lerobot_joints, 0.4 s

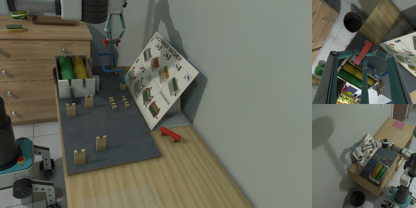R joints 91 12 -82 68 -93 95 -41, 585 66 183, 0 3 -100, 12 -99 -3, 12, tips 0 -17 199, 5 8 196, -5 8 196. Torso joints 370. Base. Camera 245 -1051 635, 42 71 -57, 90 -41 16
{"j1.pos": 90.5, "j2.pos": 12.2, "j3.pos": -82.0, "j4.pos": 68.4, "j5.pos": -93.1, "j6.pos": 95.4, "j7.pos": -40.9, "grip.pos": 7, "thumb_x.pos": 0.0, "thumb_y.pos": -17.4, "thumb_z.pos": 198.9, "index_x.pos": 5.2, "index_y.pos": 7.9, "index_z.pos": 196.4, "middle_x.pos": -5.3, "middle_y.pos": 7.9, "middle_z.pos": 196.4, "t1.pos": 369.8, "forward.pos": 0.0, "left.pos": 0.0, "turn_left.pos": 0.0}

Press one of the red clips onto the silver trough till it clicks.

{"j1.pos": 87.6, "j2.pos": 15.5, "j3.pos": -81.9, "j4.pos": 89.4, "j5.pos": -92.2, "j6.pos": 94.7, "j7.pos": -18.2, "grip.pos": 0, "thumb_x.pos": 0.0, "thumb_y.pos": 0.8, "thumb_z.pos": 192.9, "index_x.pos": -2.8, "index_y.pos": -5.1, "index_z.pos": 191.4, "middle_x.pos": 4.7, "middle_y.pos": -4.1, "middle_z.pos": 190.4, "t1.pos": 369.8, "forward.pos": 0.0, "left.pos": -0.2, "turn_left.pos": 0.0}
